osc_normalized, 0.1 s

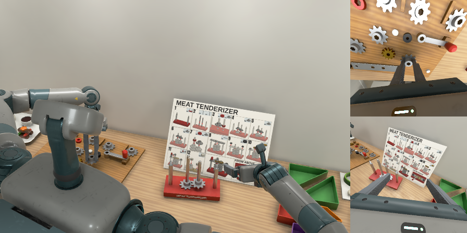R 608 -272 228, 65 53 -54, 63 -78 0, 128. L 517 351 65, -30 -17 -94, 49 -87 0, 25. Base. Camera -460 -565 1169, 73 39 -57, 49 -87 2

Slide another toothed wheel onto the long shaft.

[0.000, 0.000, 0.000, 0.000, 0.000, 0.000, -1.00, 0.006, -0.033, 0.083, 0.000, 0.000, 0.000, 1.00, 0.000, 0.000, 0.000]
